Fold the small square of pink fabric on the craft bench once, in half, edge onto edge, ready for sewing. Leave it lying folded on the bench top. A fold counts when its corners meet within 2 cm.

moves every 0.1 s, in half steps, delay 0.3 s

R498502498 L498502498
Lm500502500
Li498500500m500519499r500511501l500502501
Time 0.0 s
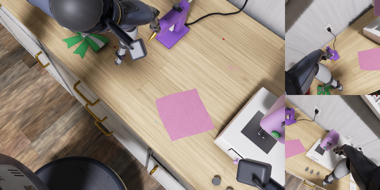C569 R558608256500600500570500572096t515488623i521606624m504606625r487607622l472604602e550603169 L498623329500600500431500428096t515512623i521394624m504394625r487393622l472396602e417591358

Li496500500m500544485r500542494l502524507
Li495500500m501555462r502563467l506554496
Lm502540457r503550448l507561468
Li498500500m502517470l505538455
Lm501504488l501510465
Lm500501494l500500486
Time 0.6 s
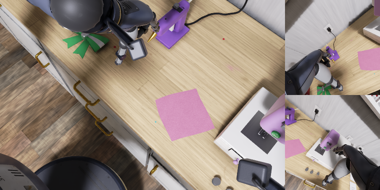C569 R558608256500600500570500572096t515488623i521606624m504606625r487607622l472604602e550603169 L498623329500600500431500428076t515512623i517395624m505448599r488451602l476439605e417591358

Lt500499500i500501500m500500495r500499495l500499494
L506504492500502500500t500496501i500504501
L516512484498504498500t500492502i500508502m500500497r500500498l501500498
L530524474498508498500i500506502r500500499l501500499
L540532466496512498500t500497501i500502501
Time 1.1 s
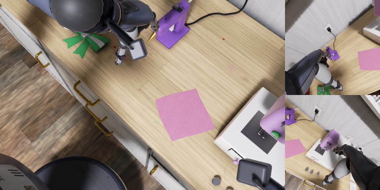C569 R558608256500600500570500572096t515488623i521606624m504606625r487607622l472604602e550603169 L498623329500600500431500428070t515511623i515396624m506457575r490460568l478462561e417591358

L548540461496516498500t500501500i500499500m500500501l500499500
L553546459494518496500i500498499
L555552459494518496500t500498500i500501500
L553556459494518496500t500485502i500513502m500500498r500500498l500500498e538536488
L548560461494520494500t500497500i500499499m500500501r499500500l500501500
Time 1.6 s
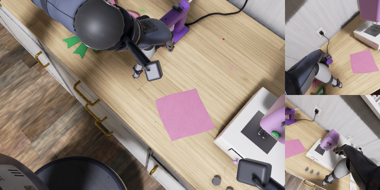C569 R558608256500600500570500572096t515488623i521606624m504606625r487607622l472604602e550603169 L509631321501600497423499436063t515506625i515401626m506457574r490460566l479461559e425595356

L546564465494520494500t500500499i500496498m500500501l500500501
L540570466492522494500t500503498i500497497r500500501l500500501
L536574470492522494500t500499499
L530572476494520494500t500497500i500502498
L522566482494518496500t499495500i499501499
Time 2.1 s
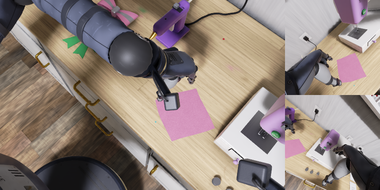C569 R558608256500600500570500572096t515488623i521606624m504606625r487607622l472604602e550603169 L523647311504600491413499451053t515501625i516408628m506457575r490460566l479461560e435605353

L514554486494516496500t499495500i499503500
L508542492496512496500t500496500e496528500
L502526496498506498500t500496500i500505500m500500499
Lt501487500i501514500m500500497r500500498l500500498
Lt500495500i500504500m500500499r500500499l501500500
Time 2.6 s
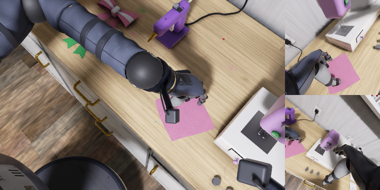C569 R558608256500600500570500572096t515488623i521606624m504606625r487607622l472604602e550603169 L530664306505599484406499467046t515495624i515412625m506457575r490460566l479461560e437618352

Lt500502500i500496500m500500501r500500501
Lr500500501l500500501
Li500495500
Lt500502500
hold
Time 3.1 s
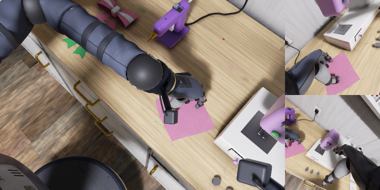C569 R558608256500600500570500572096t515488623i521606624m504606625r487607622l472604602e550603169 L530666306505599484405500468039t515490625i515416626m506457574r490460566l479461559e437620352

L496502496
hold
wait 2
L500512498
L500526498
L498530498
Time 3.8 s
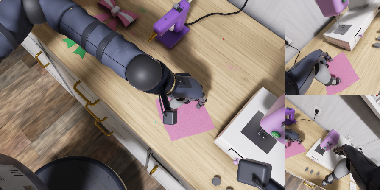C569 R558608256500600500570500572096t515488623i521606624m504606625r487607622l472604602e550603169 L530666305505599484405500468043t515493625i515413626m506457574r490460566l478461560e437620352

L498528498t500502500i500498500
L498524498
L498520498
L494512494500498498500
L488510490500494500500t500501500i500499500
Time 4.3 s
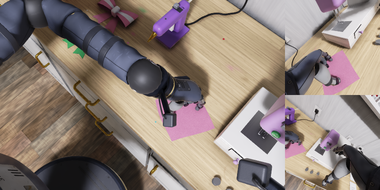C569 R558608256500600500570500572096t515488623i521606624m504606625r487607622l472604602e550603169 L530671305505599483405499468044t515494625i515413626m506457574r490460566l478461560e437623351

L482510484500486500500
L476510476500478500500t500503500i500499500
L470510468500472500500e514508490
L466510464500470500500t501504500i500498500
L464510462502468500500t501504500
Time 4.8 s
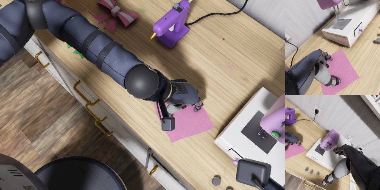C569 R557608256500600500570500572096t515488623i521606624m504606625r487607622l472604602e550603169 L529673305506598484406500465045t515494625i515411626m506457574r490460566l478461560e437625351

L464510462502468500500t501505500
L466510468500470500500
L472510472500476500500t500505499i500499499
L478510478502482500500t500505499
L484510484502488502500
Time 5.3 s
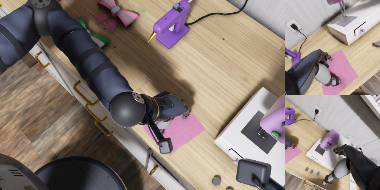C569 R558608256500600500570500572096t515488623i521606624m504606625r487607622l472604602e550603169 L521673296511598486420500440047t515495625i515410626m506457574r490460566l478461560e442626348

hold
L496508494500498500500
L496508496i500500501
hold
hold
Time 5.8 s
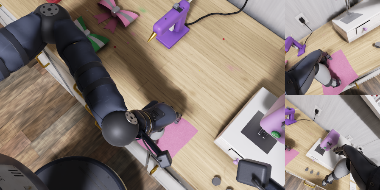C569 R558608256500600500570500572096t515488623i521606624m504606625r487607622l472604602e550603169 L517673292512598488430500429050t516498624i515409625m506457574r490460566l478461560e445629344

Lt499501500
hold
L496508496t499502500
L490508492
L486508488
L486508486
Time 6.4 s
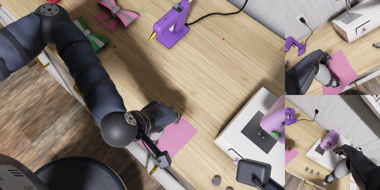C569 R558608256500600500570500572096t515488623i521606624m504606625r487607622l472604602e550603169 L517673292513598488430500428051t515498624i515409626m506457574r490460566l478461560e445629344

L490504488
L494498494t500500501i500502500
L496492496i500501500e500490502
L498486498i500499500
L494484496502500496500t500498500i500502500
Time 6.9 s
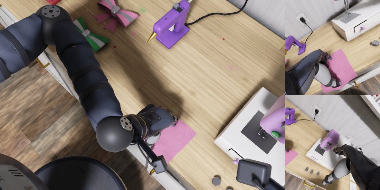C569 R558608256500600500570500572096t515488623i521606624m504606625r487607622l472604602e550603169 L515673289513598488430500428054t515500624i515407625m506457574r490460566l478461560e446629344

L486488490504498488500t500495500i500506500m500500497r500500498l501499498
L480494484506500480500t500498499i500502500m501500500r499500500l501500500
L474496478506500474500t501500500i500502500m500500501r500500501
L470498474508500470500t500496500i500506500m500500499r500500499l500500499
L468504472508502468500t500499500i500501500m500500501r501500500l500500501
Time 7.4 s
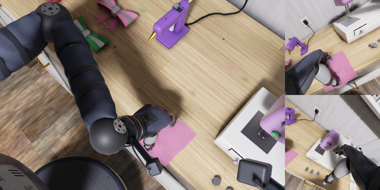C569 R558608256500600500570500572096t515488623i521606624m504606625r487607622l472604602e550603169 L513669288519598490431506428048t515497625i515412625m506457573r490460565l479461559e446627344

L470512476508504468500t500494500i500504500m500500499r500500498l500500499e492516502
L474518480508504468500t500501500i500499500m500500501r500500501l500500501e492516502
L480520484508506468500t500497500i500505500m500500499r499500500l500500499
L484522488508506468500t500499500i500499500m500500501r500500501l500500501
L488522494510506468500t500497500i500501500e474540506
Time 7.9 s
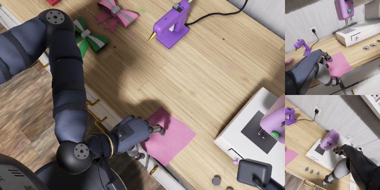C569 R558608256500600500570500572096t515488623i521606624m504606625r487607622l472604602e550603169 L507670283546589496434530431042t515493625i515415625m506457573r490460565l479461559e446632343

L492522496510508468500t500501500i500501500e462548512
L496522502510508470500t500497500i500506500m500500499r500500499l501500499e458544511
L502520506514506472500t500499500i500502500m500499500r500500501l501500500e462534512
L504514508518506474500t500497500i500503500m500500501e466530508
L506508508520504476500t500497500m500500501r500500501e470526506
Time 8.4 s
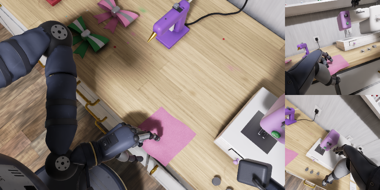C569 R558608256500600500570500572096t515488623i521606624m504606625r487607622l472604602e550603169 L505674281567574499442552438040t515492625i515417626m506457574r490460566l478461560e442641342

L504500506516500482500t500497500i500504500e474522504
L502488502510500490500t500496500e480512506
L500480498t500496500i500505500e488502508
L498480496500500500500t500496500
L496484496498500502500t500496500i500506500
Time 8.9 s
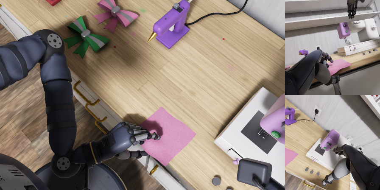C569 R558608256500600500570500572096t515488623i521606624m504606625r487607622l472604602e550603169 L507676283582557507454573450033t515488625i515423626m506456575r490460566l479461560e435651342

L496490496496500502500t500496500i500504500
L496494496t500494500i500506500
L496500494t500495499i500505499m500500499r500500499l500500499
L496504494500500502500t500498500i500503500m500500499l499500500
L496506494t500495500i500503500m499500500e490504502
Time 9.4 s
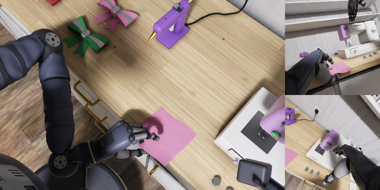C569 R558608256500600500570500572096t515488623i521606624m504606625r487607622l472604602e550603169 L506671283582557506453572449024t515482625i515429626m506456575r490460566l479461560e434651343

L496504494t500490500i500504500m500500501e486508502
L496506496t500495500i500505500r500500501l501500500
L494508494t500495500i500505500
L492512492t500496500i500505500e486512500
L492510492i501505500e484514500
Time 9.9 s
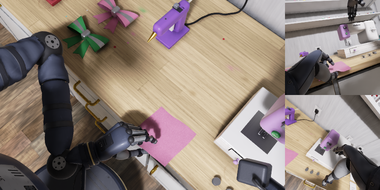C569 R558608256500600500570500572096t515488623i521606624m504606625r487607622l472604602e550603169 L506672282581558506452572449013t515474625i515435625m506457574r490460566l478461560e433653342

Lt500495500i501505500
Lt500495500i501505500
Lt499495500i500505500
Lt499495500i500505500
Lt500495500i501505499
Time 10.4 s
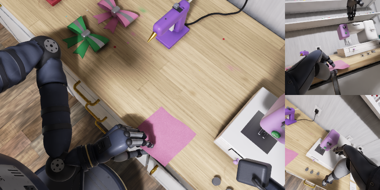C569 R558608256500600500570500572096t515488623i521606624m504606625r487607622l472604602e550603169 L504673281581558506453572449001t515466625i516443626m506457575r490460566l479461560e431656341

L498502498t500495500i501506499
Lt500493499i501506498
Lt500492499
L500504498t501494498i501505499m500500499r500500499
Lt501491497i501509497m500500497r500500497l500500498
hold
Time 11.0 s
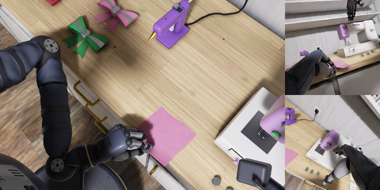C569 R558608256500600500570500572096t515488623i521606624m504606625r487607622l472604602e550603169 L504673281581558506452572449000t515461625i517447626m506457575r490460566l479461560e431656341

Lm500500497r500500497l500500497
Lm500500497r500500497
Lm500500497r500500497l501500498
Lm500500497r500499498l500499498
Lm500500497r500499498
